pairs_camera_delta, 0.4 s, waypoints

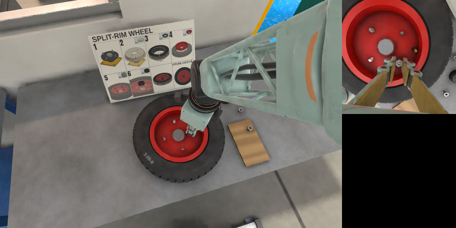R 88 59 723, -1 42 91, 52 -77 36, 18. Base. Camera 1575, 1 -42 -91

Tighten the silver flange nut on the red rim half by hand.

position x=+1 y=+1 z=+0 rotation rx=-0.7 ry=+16.2 rz=+34.7 grip=-9 | base forward=+0 left=+0 turn_left=+0.0
